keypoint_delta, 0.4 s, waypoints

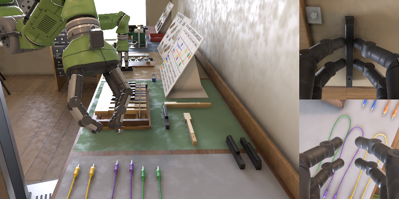R -77 225 394, 23 85 -48, -90 0 -44, 17, tips 19 -16 147, 18 16 146, -18 16 146, -18 -16 147. L -148 452 1441, 0 100 0, 2 0 -100, 10, tips 18 13 147, 18 -13 147, -18 -11 147, -18 13 147. Base. Camera 486, 0 42 91, 100 0 0

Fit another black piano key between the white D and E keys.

R500500500504500502496500498t500500500i500500500m500500500r500500500 L500464500500500510500500491t500467480i500543469m500543468r500458470
